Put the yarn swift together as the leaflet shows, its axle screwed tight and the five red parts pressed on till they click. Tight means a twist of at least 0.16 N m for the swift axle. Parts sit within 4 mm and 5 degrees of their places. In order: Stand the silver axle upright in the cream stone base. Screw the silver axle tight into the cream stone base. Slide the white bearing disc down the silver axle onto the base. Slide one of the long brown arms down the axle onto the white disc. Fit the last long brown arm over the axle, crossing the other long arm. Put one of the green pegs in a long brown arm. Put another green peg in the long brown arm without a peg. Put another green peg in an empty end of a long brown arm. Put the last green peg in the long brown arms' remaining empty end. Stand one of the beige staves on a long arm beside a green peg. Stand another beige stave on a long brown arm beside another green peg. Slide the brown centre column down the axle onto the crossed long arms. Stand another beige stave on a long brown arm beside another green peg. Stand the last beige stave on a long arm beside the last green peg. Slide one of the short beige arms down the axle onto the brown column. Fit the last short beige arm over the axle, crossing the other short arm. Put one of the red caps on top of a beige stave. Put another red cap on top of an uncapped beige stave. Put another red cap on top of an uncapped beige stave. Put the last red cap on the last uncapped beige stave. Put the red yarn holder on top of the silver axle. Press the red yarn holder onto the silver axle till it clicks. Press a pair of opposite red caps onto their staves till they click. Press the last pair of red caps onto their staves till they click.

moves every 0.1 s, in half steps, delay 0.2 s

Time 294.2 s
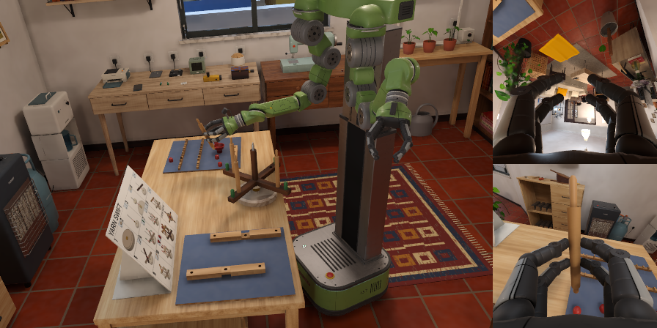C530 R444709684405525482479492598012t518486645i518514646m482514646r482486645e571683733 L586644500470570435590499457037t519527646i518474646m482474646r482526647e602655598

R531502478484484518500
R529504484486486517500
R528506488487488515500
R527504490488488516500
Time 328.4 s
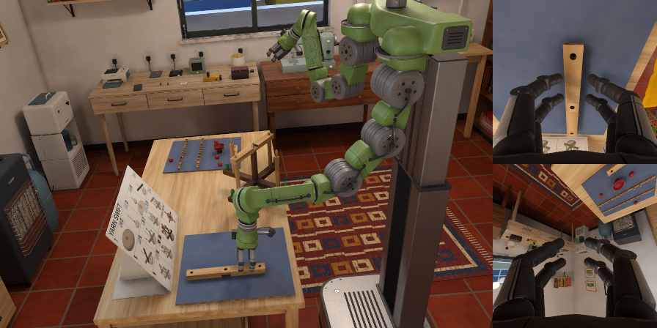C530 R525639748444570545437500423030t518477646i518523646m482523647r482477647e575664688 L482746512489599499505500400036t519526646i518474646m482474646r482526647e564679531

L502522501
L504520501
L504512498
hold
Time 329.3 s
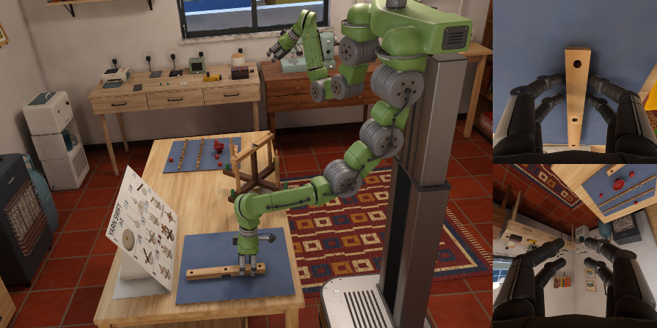C530 R525639748444570545437500423030t518477646i518523646m482523647r482477647e575664688 L482751513489599499505500400034t519525646i518474646m482475646r482525647e563680531

Lt500496500i500504500m500505500r500495500
Lt500502500i500499500m500505500r500495500
Lt500495498i500508498m500506498r500493498
Lt500484494i500523491m500520492r500480492
Lt500475489i500535483m500533483r500466483
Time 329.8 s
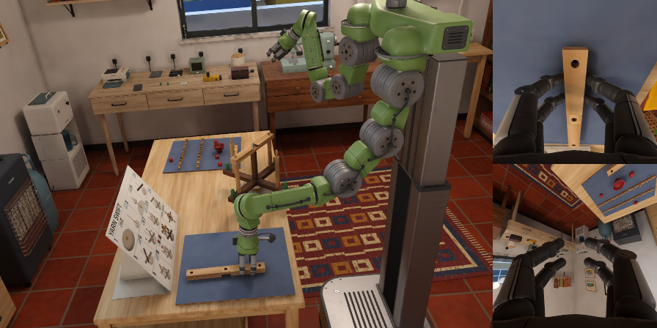C530 R525639748444570545437500423030t518477646i518523646m482523647r482477647e575664688 L482751513489599499505500400026t519521646i518479647m482479647r482521647e563680531

Lt500473487i500538479m500537480r500463479
L503496500i500537480r500464480
L503486500t500474488m500536481r500464481
L503474500
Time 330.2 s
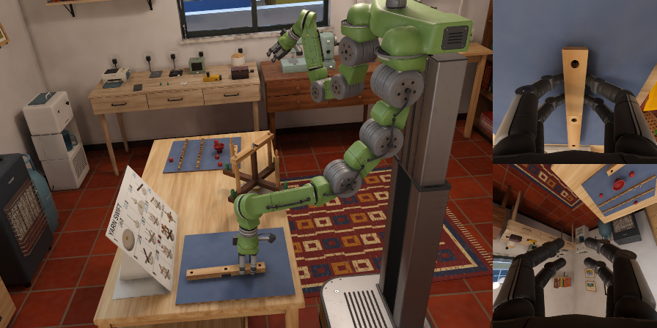C530 R525639748444570545437500423030t518477646i518523646m482523647r482477647e575664688 L482751513490599499505500400023t519519646i518480646m482480646r482519646e564680531

L501464498i500538480
L501460498
L501472498
hold
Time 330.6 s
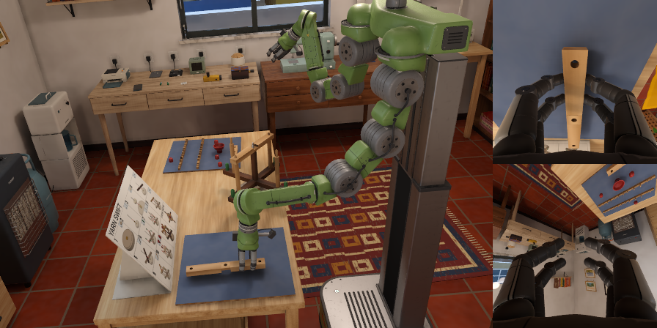C530 R525639748444570545437500423030t518477646i518523646m482523647r482477647e575664688 L482744513489599499505500400023t519519646i518480646m482480646r482519646e564679531

hold
hold
L501478498
L502454504500502500500
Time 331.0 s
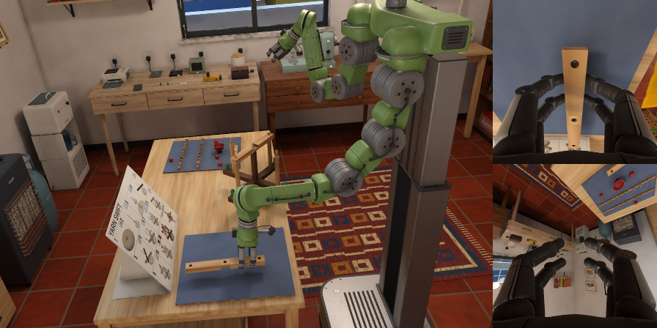C530 R525639748444570545437500423030t518477646i518523646m482523647r482477647e575664688 L482744513490599499505500400023t519519646i518480646m482480646r482519646e564679531

L501432526498508499500
L501422550498512496500
L503422578499516494500
L505430600502518494500
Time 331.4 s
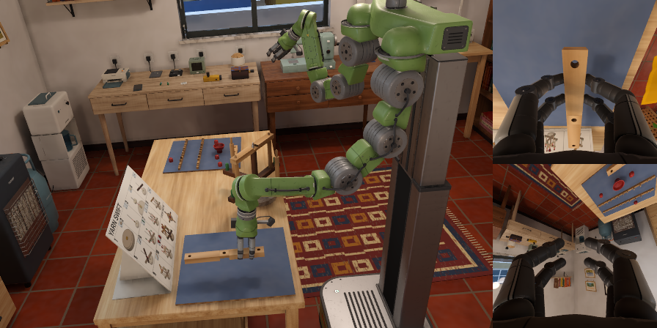C530 R525639748444570545437500423030t518477646i518523646m482523647r482477647e575664688 L482732518491600499500499400023t519519646i518480646m482480646r482519646e564677533

L510442613504518495500
L513446615507518500500
L520448616511518508500
L525444612515518513500
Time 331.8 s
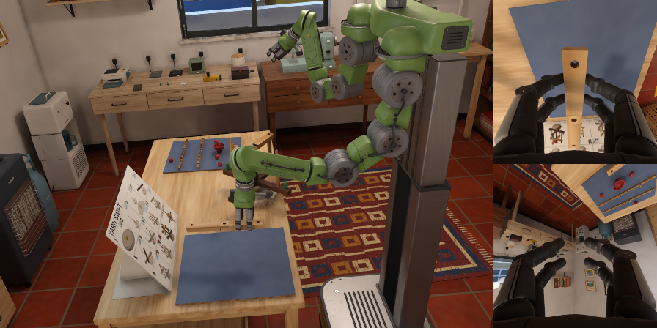C530 R525639748444570545436500423030t518477646i518523646m482523647r482477647e575664688 L484719541493600501487500401023t519519646i518480646m482480646r482519646e564674540

L535440606519516521500
L541436604521516525500
L548432601522516528500
L549430599517516527500
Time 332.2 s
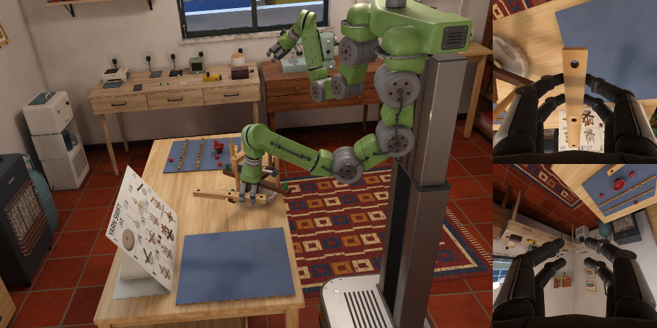C530 R525639748444570545436500423030t518477646i518523646m482523647r482477647e575664688 L489707564480597514475509404023t519519646i518480646m482480646r482519646e573676544

L548430601511516523500
L545428602504518515500
L540428602496520505500
L535430606488522496500
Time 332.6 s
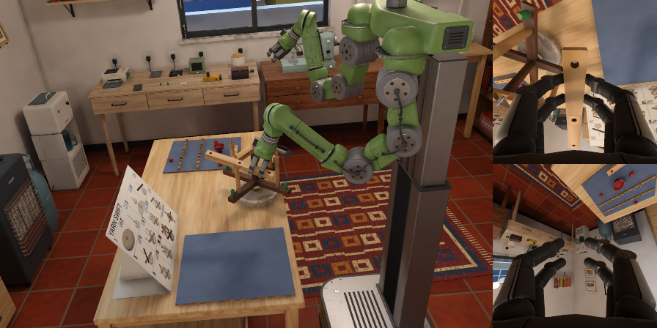C530 R525639748444570545436500423030t518477646i518523646m482523647r482477647e575664688 L499692585467591524462511408023t519519646i518480646m482480646r482519646e580677547

L526434607481524486500
L521440604475526480500
L518460594476526478500
L517486576479522478500
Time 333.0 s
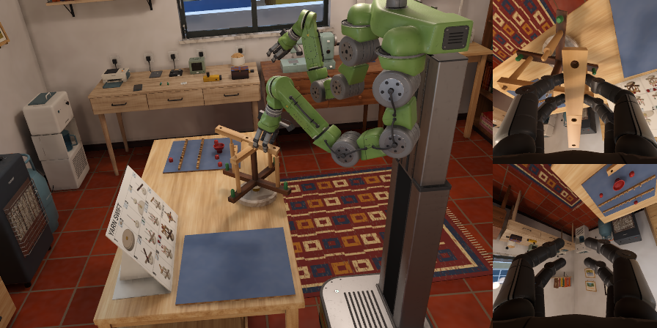C530 R525639748444570545436500423030t518477646i518523646m482523647r482477647e575664688 L505678610480597514446501416023t519519646i518480646m482480646r482519646e571662561

Re499500502 L512518545486516485500e484444533
L508538520493510493500e498478513
L505546504e503508500
L504542495e501522498
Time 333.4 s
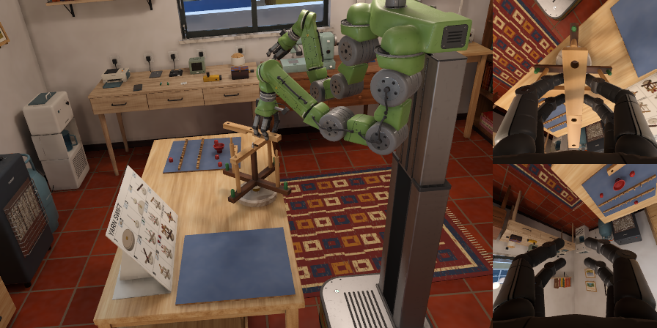C530 R525639748444570545436500423030t518477646i518523646m482523647r482477647e575664688 L506681619491599506438499422023t519519646i518480646m482480646r482519646e567650569

L502524494e501516498
Le499508502
hold
hold
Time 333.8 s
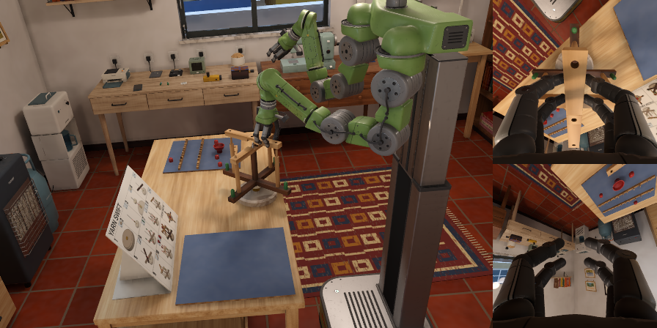C530 R525639748444570545437500423030t518477646i518523646m482523647r482477647e575664688 L507687619491599506438499422023t519519646i518480646m482480646r482519646e567653568

L504506498503500500500
L504516498r500465482
L502520497
L502520497
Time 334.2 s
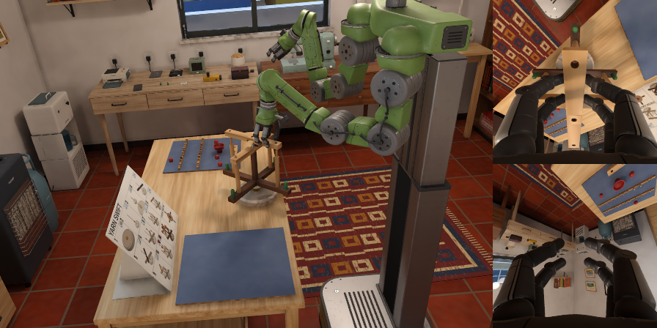C530 R525639748444570545437500423030t518477646i518523646m482523647r482477647e575664688 L507689619492599507438500422023t519519646i518480646m482480646r482519646e567654568

L504520495
L505518496
L502510497
L501504496
